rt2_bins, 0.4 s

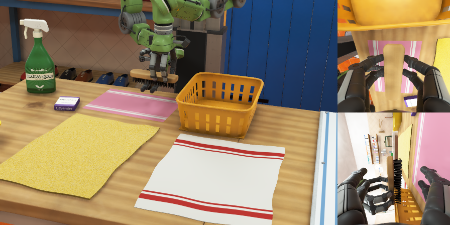R 489 -18 110, 99 -8 -7, -7 1 -100, 119, tips 18 -67 147, 18 67 147, -18 67 147, -18 -67 147. L 543 57 123, -5 1 -100, 99 -9 -5, 38, tips 18 27 146, 18 -28 146, -18 -28 146, -18 27 146. Camera 2175 548 685, -89 -26 -38, -29 96 3

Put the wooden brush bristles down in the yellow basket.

0 104 105 123 131 168 133 16 128 128 128 128 128 128 128 128 128 128 128 128 133 143 153 128 126 108 208 128 128 128 128 128 128 128 128 128 128 128 128
